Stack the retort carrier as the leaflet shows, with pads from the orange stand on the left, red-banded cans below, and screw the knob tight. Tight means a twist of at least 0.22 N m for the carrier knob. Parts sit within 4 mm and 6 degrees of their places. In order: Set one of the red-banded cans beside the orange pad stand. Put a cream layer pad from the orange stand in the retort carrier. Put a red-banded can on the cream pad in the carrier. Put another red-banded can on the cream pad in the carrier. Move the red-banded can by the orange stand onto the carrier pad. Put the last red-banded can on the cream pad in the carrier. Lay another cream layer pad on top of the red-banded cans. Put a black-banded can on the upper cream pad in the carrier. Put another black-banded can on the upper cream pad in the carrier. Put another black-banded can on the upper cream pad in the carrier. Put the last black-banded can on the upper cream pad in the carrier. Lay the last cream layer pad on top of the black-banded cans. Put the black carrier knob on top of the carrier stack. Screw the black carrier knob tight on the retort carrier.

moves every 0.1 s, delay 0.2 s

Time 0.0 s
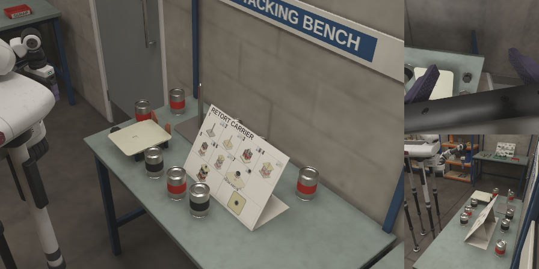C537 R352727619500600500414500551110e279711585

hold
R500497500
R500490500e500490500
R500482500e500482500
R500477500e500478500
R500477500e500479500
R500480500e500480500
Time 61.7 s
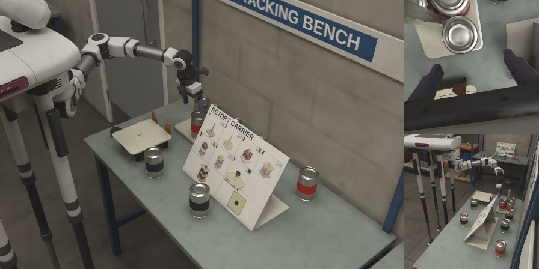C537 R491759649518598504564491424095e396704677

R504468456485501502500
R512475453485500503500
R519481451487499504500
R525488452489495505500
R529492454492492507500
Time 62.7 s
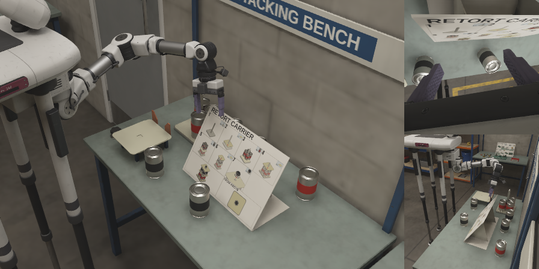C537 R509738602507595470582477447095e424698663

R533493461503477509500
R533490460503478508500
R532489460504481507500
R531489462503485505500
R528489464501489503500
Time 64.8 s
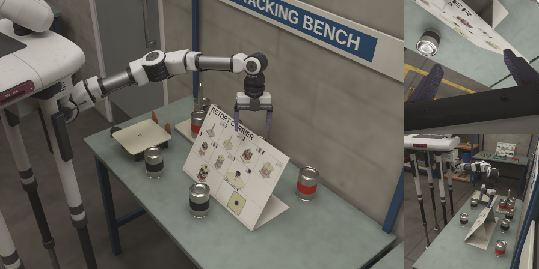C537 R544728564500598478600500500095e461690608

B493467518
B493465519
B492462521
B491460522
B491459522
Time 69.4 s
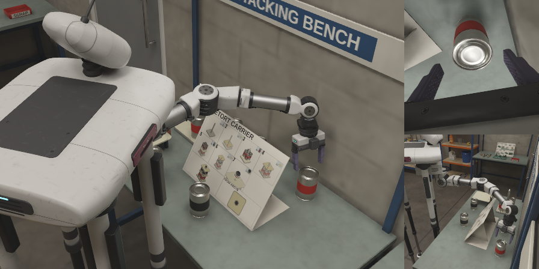C537 R599773570509597480592499539095e503711586

R503529495
R503529495
R502525495500501501500
R502519497
R501510498500500500500
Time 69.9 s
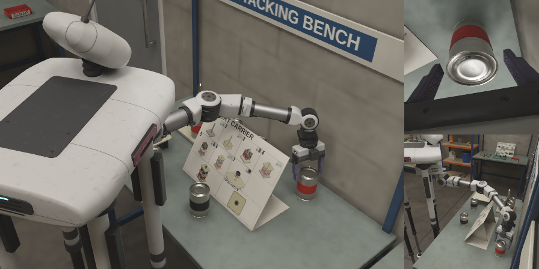C537 R600786568509597480592500538095e505716584

hold
hold
R500499500500500500460
R501500500500500500460
R501500500500500500460
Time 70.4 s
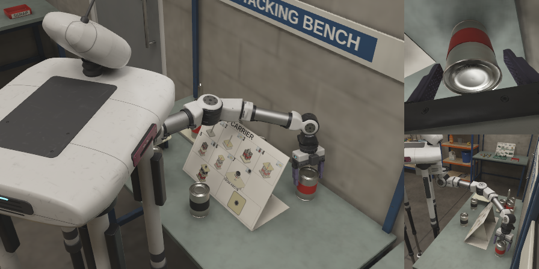C537 R600789567508598479592500538095e506719583

R500500500500500500460
R500500500500500500460
R500500500500500500490
R500500500500500500490
R500500500500500500490
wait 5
R500487500
R499472500499500500500
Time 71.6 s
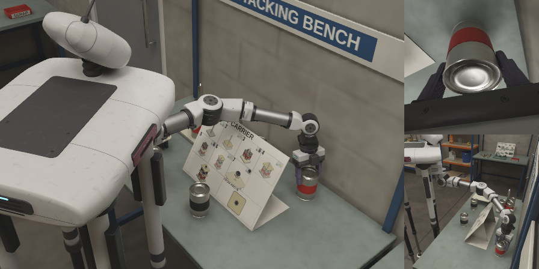C537 R600789567508598479592500538073e506719583

R498457499496499498500
R495450499493498497500
R489448504488496496500
R485450509485494495500
R481453517485493495500
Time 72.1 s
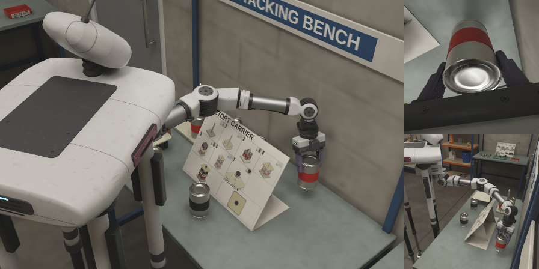C537 R599771567512595473592500540073e503712586

R479456523487493495500
R477460529489493495500
R475463533492493495500
R473466535494493496500
R472469535495494497500
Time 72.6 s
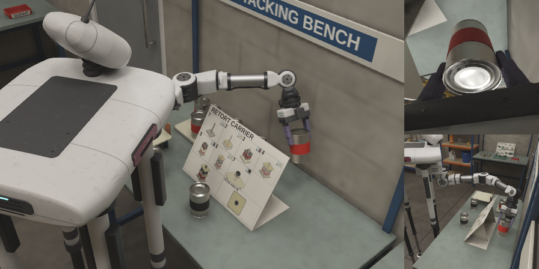C537 R589750577524586455586503550073e485707601

R470472537497494498500
R469473538499494499500
R468475537499494499500
R467476536500494499500
R465479536501494500500
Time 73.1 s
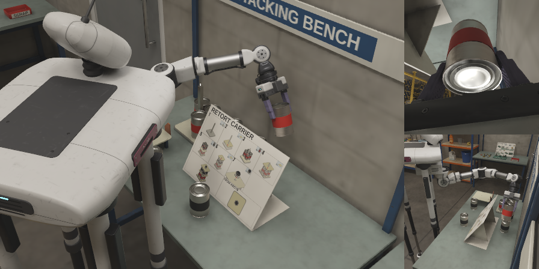C537 R572733598534581453579502561073e466703610

R464480535501494501500
R462481535501493501500e470494505
R461482535502493501500e468494503
R459483533502493502500
R457484531502493502500
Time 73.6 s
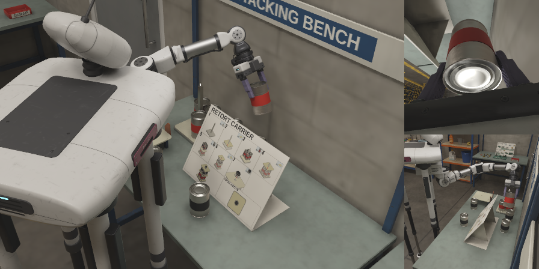C537 R552722618539582459571501570073e448698614

R457486530502492503500
R456488530502492503500
R455490530502492503500
R453492529502492504500
R452495528502491505500
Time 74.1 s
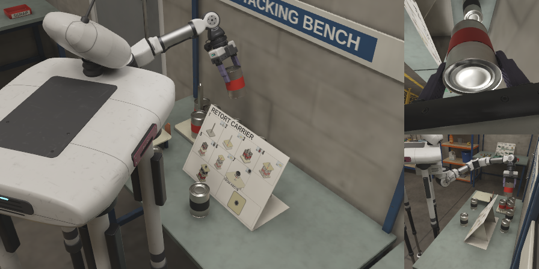C537 R532716633540586467561501579073e431692613

R451497528502491505500
R452501528502490505500
R453505528502490505500
R454512527502489505500
R456518527502489506500
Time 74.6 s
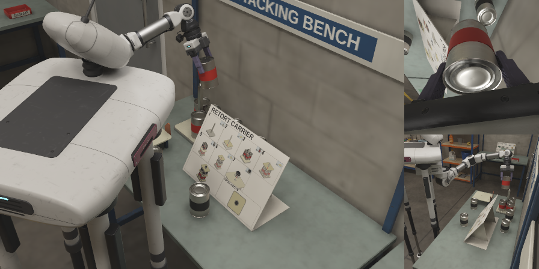C537 R503715650537590479545503589073e415689610

R461526527502490506500
R467533527502490505500e486514499
R474540525502490505500
R480545522502492505500
R488547519502493504500
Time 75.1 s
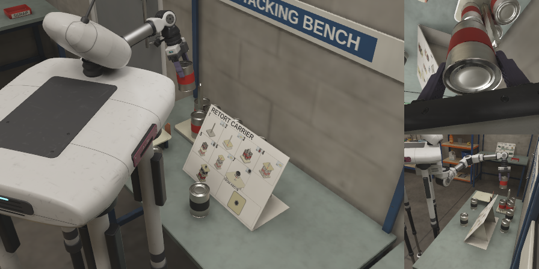C537 R482729665531594489526503596073e404691607

R494549517502494504500
R500551514502496503500
R504551510501497503500
R509550507501498503500
R512548504502498502500
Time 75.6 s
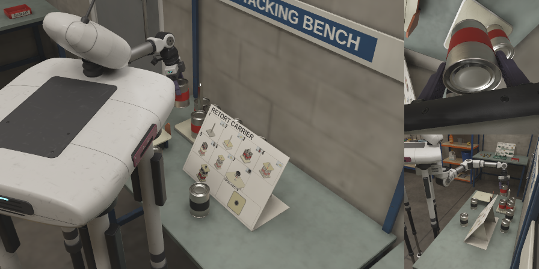C537 R478756674525597495515501599073e403702609

R512542500
R511534498
R509526498
R508519499
R504509499
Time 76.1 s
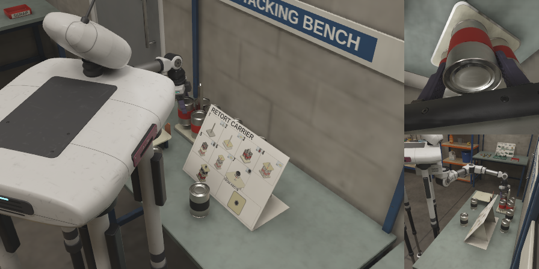C537 R484780676522597497513500599073e408713612

R501502499
hold
R500498500
hold
R501500498
R501502497
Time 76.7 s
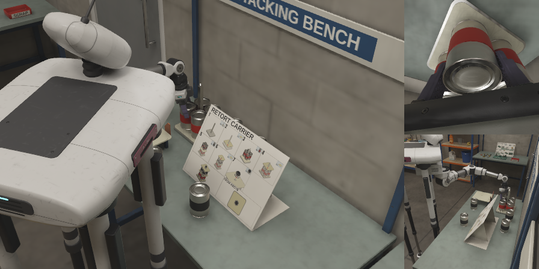C537 R485784675522597497513500599073e410716613

R501503497
R500503499500500500522
hold
hold
hold
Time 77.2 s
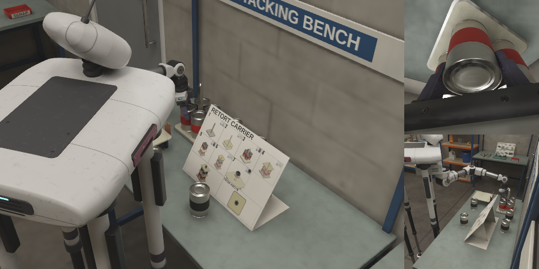C537 R486786674522597497513500599073e410716613

hold
hold
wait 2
R497487500
R493473500
R489463501502502500500
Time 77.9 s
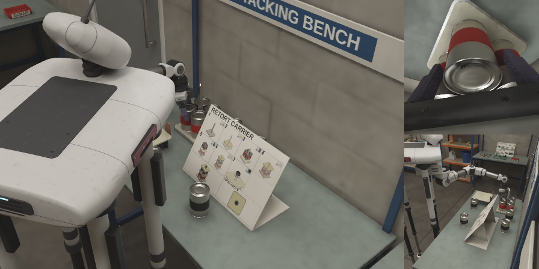C537 R486785674522597497513500599095e409716613

R485460500505506499500
R477459499511512500500
R471462497518517502500e461478480
R469469493523519505500e457479475
R469476491524518507500
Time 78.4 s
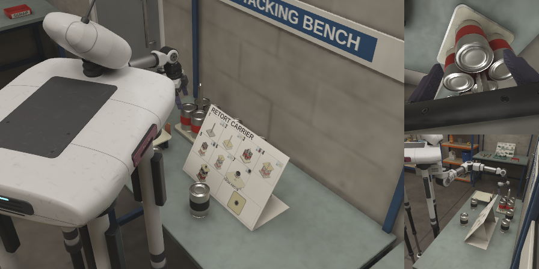C537 R478767674523597504522491597095e401706609

R470481489524517509500
R473485489522516509500
R484491492513510506500e476508483
R494497498504504502500e488531498
Re496540505
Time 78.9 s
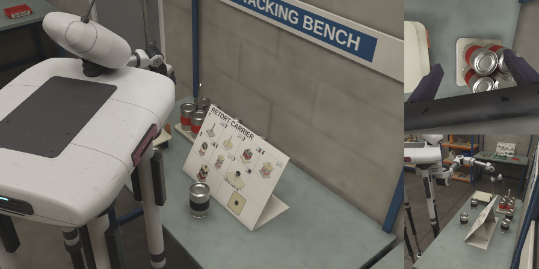C537 R462754669517591539555459573095e379695594

Re500542506
Re503541506
hold
Re507541504
Re513551506
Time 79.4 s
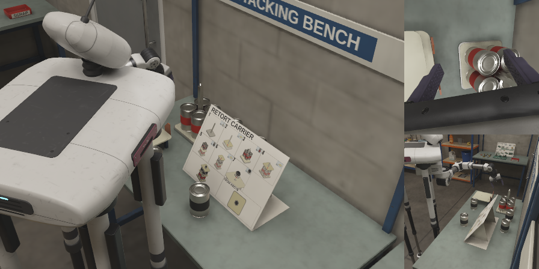C537 R460753669517589542558457569095e377714595

Re514545504
Re514535503
Re516536502
R496499497504503502460e510532497
R484495491513510506460e488521483
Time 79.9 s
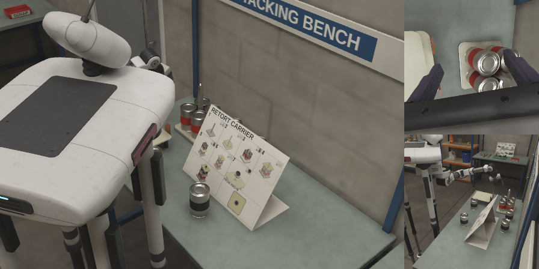C537 R460753669517589541558457569095e382735596

R474491485520516509460
R469491480522519509500
R467495477520521506464
R464500473517523501500
R462504471513524495500
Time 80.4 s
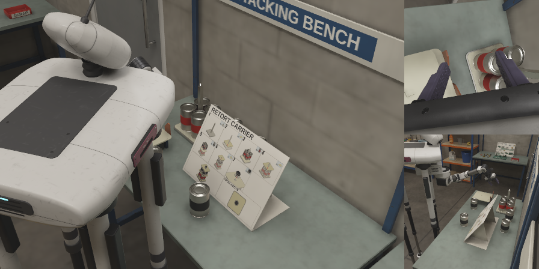C537 R451750663518578559575450543065e374747585

R463506470507522487500
R465508470502519479500
R467509473498516474500
R468508475496513471500
R469509477494509470500
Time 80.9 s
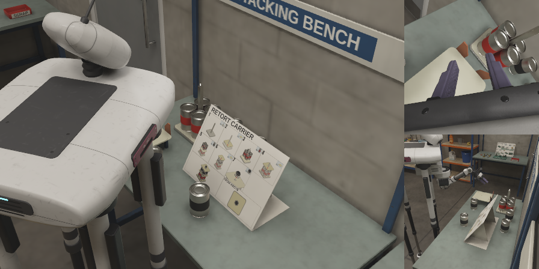C537 R431753647553559561574433500044e364768546

R469510478493507469500
R467512478493505469500
R465515478495502470500
R464518479497501474500
R469520483499501481500
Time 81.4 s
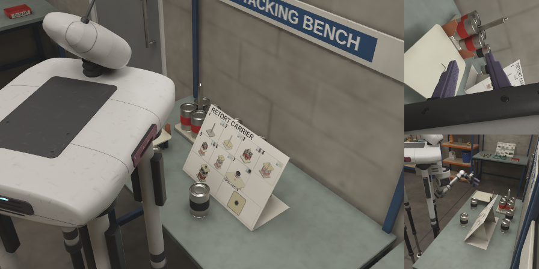C537 R414758635585524547528404498044e377785529

R480520490500501490500e520512499
R491517495
R498509498
R499503499499500500500
hold
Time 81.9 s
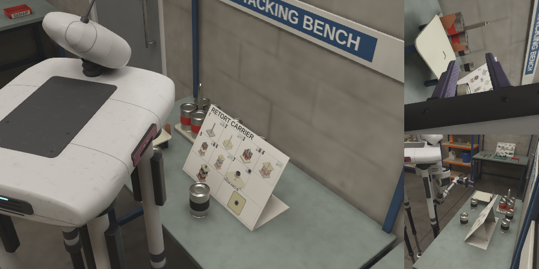C537 R400767627589499546500400499044e390794525

hold
R502514499499500500496
R504528497
R507537496
R509539497500500500506
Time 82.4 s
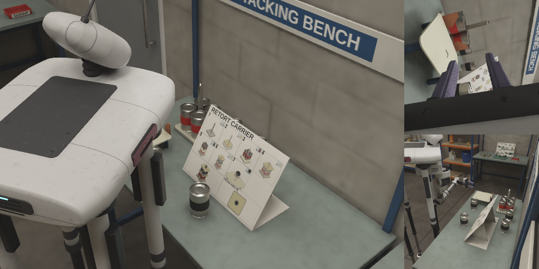C537 R400770627589500547500400500044e391795524

R514533501
R517525505
R518514507
R518506508
R517502508
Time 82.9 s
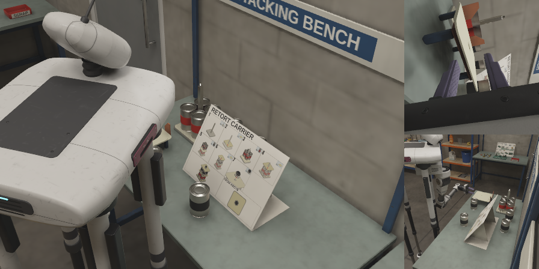C537 R407787627588499547499400500040e403801525

R514501507
R508500505
R503500502
hold
R500500500500500500460
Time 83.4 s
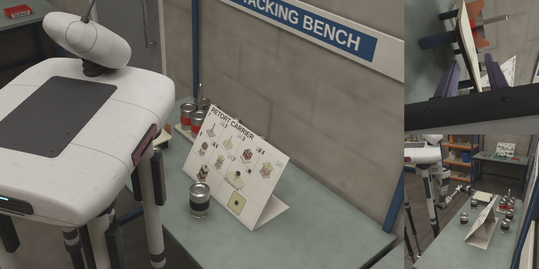C537 R414789630589500546499400500040e407802526

hold
hold
hold
hold
hold
hold
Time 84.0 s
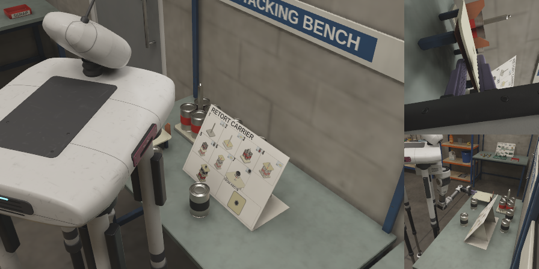C537 R414789630589500546499400501011e407802526

hold
R498488498
R497475498500501500500
R496463499500503500500
R496454501500507498500
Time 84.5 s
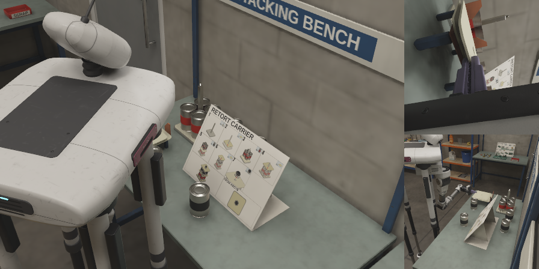C537 R414787630589500546499400501002e407802526

R500449505501513496500
R505447509502520493500
R511447513503525492500
R516449516503528491500
R522453519502529491500
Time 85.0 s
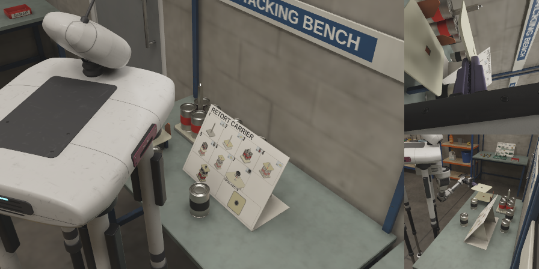C537 R414760632597494523494400500002e386791534

R525456521502527492500
R529459523502520493500
R532462524501513495500
R536466526500503499500
R540471528499493501500
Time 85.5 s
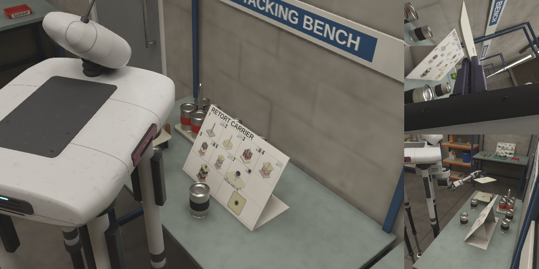C537 R427736644595481477481402502002e376770567

R543477529499484504500
R546482530498477506500
R548491528498472507500e493503489
R548501525497470508500e491504485
R547513519497471508500
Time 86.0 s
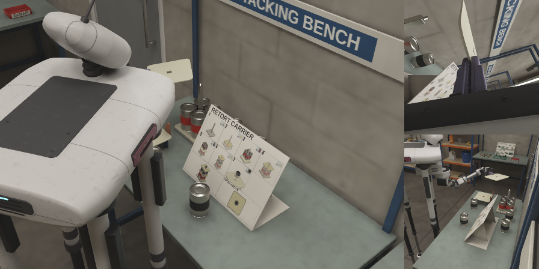C537 R450723659599487499487401500002e379763578

R545522514498473507500
R539530507500479505500
R532534502500486503500
R522531500500493501500
R512523499
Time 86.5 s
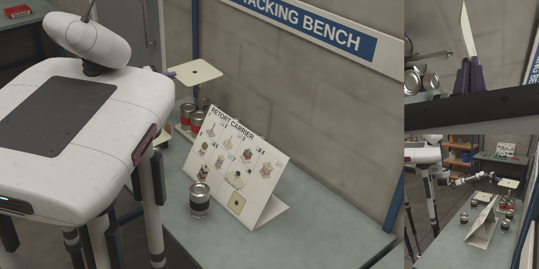C537 R475733666591499542499400500002e375764572

R504513499
R500504500
hold
hold
R500506500
R499512499500501500500
